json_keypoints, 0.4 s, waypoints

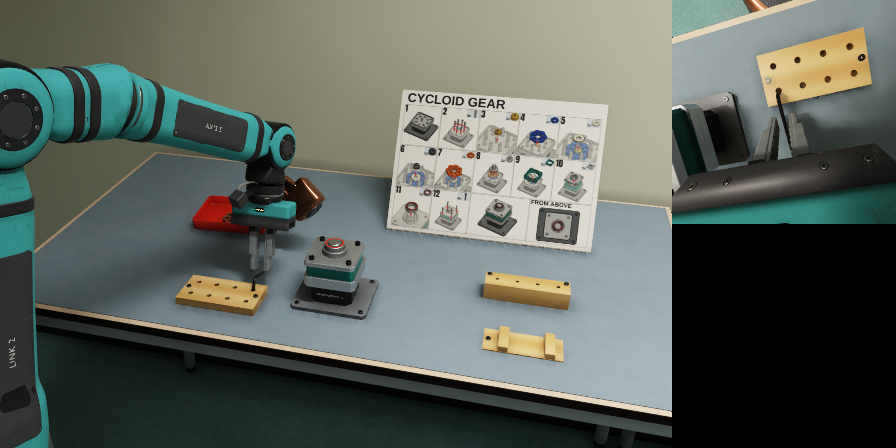R 563 -247 45, -31 3 -95, 11 99 0, 15. Camera -499 -557 749, 86 14 -49, 15 -99 -1
{"arm": {"points": [600.1, -251.5, 158.9, 560.6, -265.0, 45.0, 564.5, -229.7, 45.0]}}

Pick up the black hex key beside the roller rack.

{"arm": {"points": [597.2, -251.7, 147.9, 557.8, -264.5, 34.0, 561.7, -230.6, 34.0]}}
